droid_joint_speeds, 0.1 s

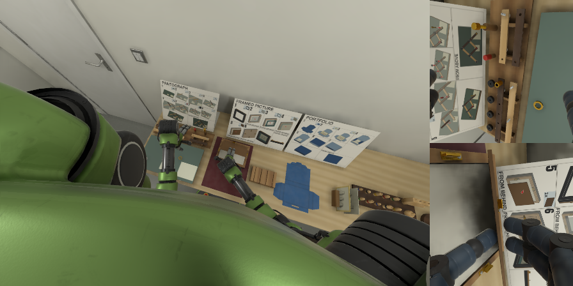R joints -51 -8 86 -14 -69 54, 428 22 113, 83 0 -55, 55 0 83, 7, tips 0 -13 145, 12 11 147, -12 11 147. L joints 21 -18 119 -3 -108 -22, 385 313 210, 53 -1 -85, -85 1 -53, 126, tips 0 75 145, 12 -74 147, -12 -74 147. Torso joints 818. Base. Camera 87 19 1017, 37 13 -92, 32 -95 0

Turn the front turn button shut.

[0.15, 0.09, -0.13, 0.38, -0.16, -0.24, 0.87, 0.000, -0.020, 0.005, 0.000, 0.016, 0.000, 0.000, 0.016, 0.000, 0.00, 0.00, 0.00, 0.00, 0.00, 0.00, 0.00, 0.000, 0.000, 0.000, 0.000, 0.000, 0.000, 0.000, 0.000, 0.000, 0.000, 0.000, 0.000, 0.00]
